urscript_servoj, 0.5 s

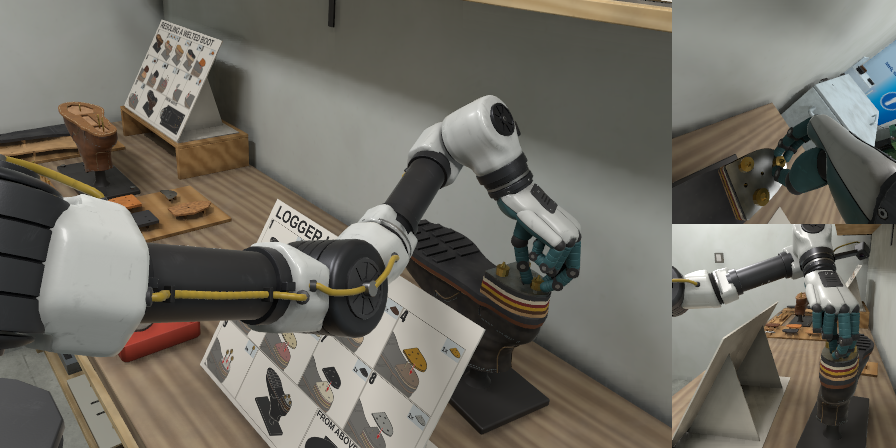R joints 53 34 52 -17 -103 78, 473 -635 238, 1 0 -100, -34 -94 0, 11, tips 15 33 124, 23 58 125, 7 59 125, -10 42 56, -22 42 51. Torso joints 405. Base. Camera -270 -427 658, 89 9 -44, 12 -99 4
servoj([0.9224, 0.5964, 0.8992, -0.2996, -1.7923, 1.3646])
rq_move(227)
set_thumb([0.015, 0.033, 0.124])
set_index([0.023, 0.058, 0.125])
set_middle([0.007, 0.059, 0.125])
set_ring([-0.010, 0.042, 0.056])
set_little([-0.022, 0.042, 0.051])
set_torso([0.405])
set_base([0.000, 0.000, 0.0000])

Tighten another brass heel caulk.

servoj([0.9007, 0.6015, 0.9390, -0.2864, -1.7909, 1.3253])
rq_move(255)
set_thumb([0.016, 0.039, 0.122])
set_index([0.023, 0.056, 0.124])
set_middle([0.007, 0.056, 0.124])
set_little([-0.021, 0.041, 0.052])
set_base([0.000, 0.000, 0.0002])
